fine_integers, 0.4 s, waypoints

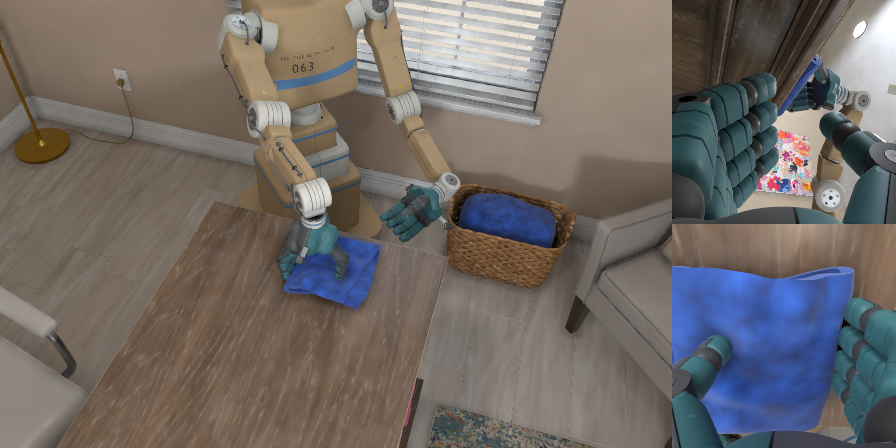R 744 -310 817, -1 0 -100, -71 -71 0, 109, tips 0 -68 181, 43 67 183, 14 67 183, -14 67 183, -43 67 183. L 649 12 741, 38 -91 16, 30 29 91, 43, tips 0 51 180, 43 -18 184, 14 -18 184, -14 -18 184, -43 -18 184. Camera 1728 -751 2145, -61 31 -73, 45 89 0
74373,-31028,81738,29008,-11984,-81,10904,0,-6780,18072,4273,6704,18343,1424,6704,18343,-1424,6704,18343,-4273,6704,18343,64950,1176,74147,12966,5430,-47,4276,0,5090,18047,4273,-1766,18410,1425,-1766,18410,-1424,-1766,18410,-4273,-1766,18410

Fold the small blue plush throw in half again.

74230,-31203,83091,28878,-11974,-180,8411,0,-5503,18071,4273,5268,18347,1424,5268,18347,-1424,5268,18347,-4273,5268,18346,64959,1136,74139,12969,5422,-39,4287,0,5100,18037,4273,-1754,18414,1424,-1754,18414,-1424,-1754,18414,-4273,-1754,18414
